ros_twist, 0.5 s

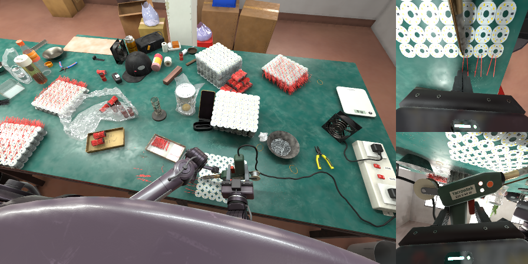R 404 -89 885, 97 4 -22, -10 95 -30, 54. L 374 106 768, 2 16 -99, -100 9 0, 0. Base. Head 12 58. Camera 121 14 1566, 52 11 -85, 21 -98 0

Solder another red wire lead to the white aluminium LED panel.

right_twist: {linear: {x: -0.003, y: -0.022, z: 0.021}, angular: {x: 0.00, y: 0.00, z: 0.00}}
right_gripper: {position: 0.045}
left_twist: {linear: {x: 0.000, y: 0.000, z: 0.000}, angular: {x: 0.00, y: 0.00, z: 0.00}}
left_gripper: {position: 0.000}
cmd_vel: {linear: {x: 0.000, y: 0.000}, angular: {z: 0.000}}
head: {pan: 0.00, tilt: 0.00}
